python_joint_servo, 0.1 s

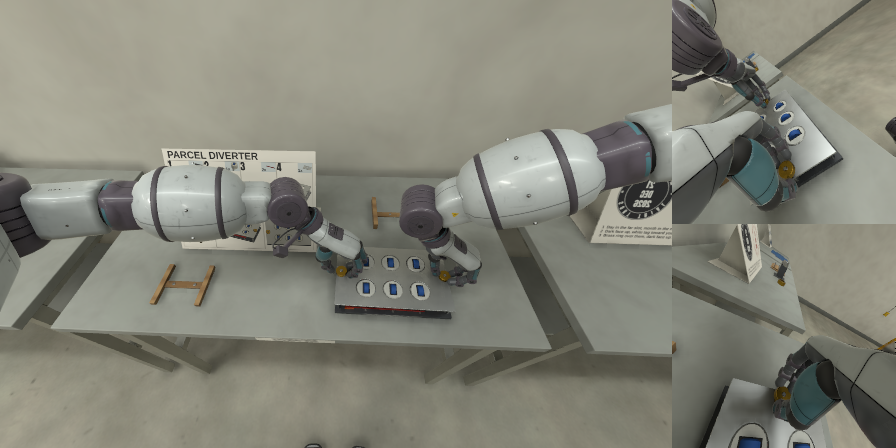R joints -65 140 46 121 -97 91 7, 484 -268 67, 0 0 -100, -30 -96 0, 19, tips 23 39 153, 34 78 155, 9 77 154. L joints 85 46 -96 119 82 -45 -23, 490 7 67, 1 0 -100, 3 100 0, 30, tips 24 -33 152, 35 -86 154, 8 -82 153. Torso joints 537. Base. Head 3 50. Camera 146 3 661, 64 3 -77, 4 -100 0
right.servo_j([-1.131, 2.448, 0.810, 2.111, -1.690, 1.592, 0.127])
right.gripper.move(0.019)
right.move_thumb(0.023, 0.039, 0.153)
right.move_index(0.034, 0.078, 0.155)
right.move_middle(0.009, 0.077, 0.154)
left.servo_j([1.487, 0.802, -1.674, 2.068, 1.435, -0.777, -0.404])
left.gripper.move(0.030)
left.move_thumb(0.024, -0.033, 0.152)
left.move_index(0.035, -0.086, 0.154)
left.move_middle(0.008, -0.082, 0.153)
torso.move(0.537)
base.move(0.000, 0.000, 0.000)
head.move(0.045, 0.873)

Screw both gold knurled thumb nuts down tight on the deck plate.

right.servo_j([-1.130, 2.448, 0.810, 2.114, -1.691, 1.592, 0.126])
right.gripper.move(0.003)
right.move_thumb(0.023, 0.069, 0.142)
right.move_index(0.031, 0.060, 0.149)
right.move_middle(0.008, 0.064, 0.148)
left.servo_j([1.487, 0.803, -1.674, 2.069, 1.435, -0.776, -0.405])
left.gripper.move(0.035)
left.move_thumb(0.022, -0.030, 0.152)
left.move_index(0.034, -0.087, 0.155)
left.move_middle(0.009, -0.086, 0.154)
